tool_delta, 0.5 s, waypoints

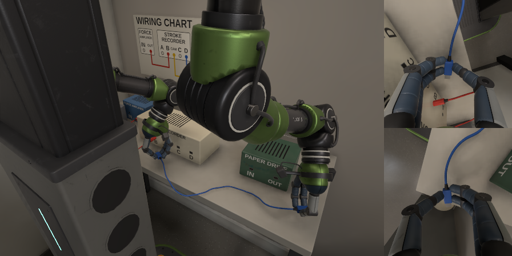R 280 505 419, -1 100 1, 8 -1 100, 10, tips 0 -15 144, 12 12 146, -12 12 146. L -131 516 671, 1 100 -1, -88 1 -47, 10, tips 0 15 144, 12 -12 146, -12 -12 145. Base. Camera 561, -1 52 86, 100 2 0

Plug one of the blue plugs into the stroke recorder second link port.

R542539501498501447490t500521490i500481491m500482492 L530476493501501556490t500478489i500517492m500517492 B500500500
